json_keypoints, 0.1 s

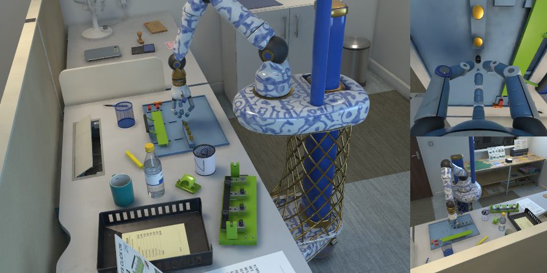R 400 -220 70, -1 0 -100, 87 -49 0, 19, tips 0 -18 147, 15 9 147, -15 9 147. Base. Camera 635 1588 1106, -15 -83 -54, -97 22 -6
{"arm": {"points": [400.8, -219.3, 190.0, 382.9, -210.1, 70.1, 417.2, -229.3, 69.9], "thumb": [0.0, -17.7, 146.8], "index": [15.1, 8.6, 146.5], "middle": [-15.3, 9.1, 147.0]}, "base": [0.0, 0.0, 0.000]}

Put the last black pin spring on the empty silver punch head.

{"arm": {"points": [400.9, -219.3, 183.8, 383.1, -210.3, 63.9, 417.0, -229.2, 63.7], "index": [15.3, 9.0, 146.8], "middle": [-15.1, 9.2, 147.0]}, "base": [0.1, -0.1, 0.000]}
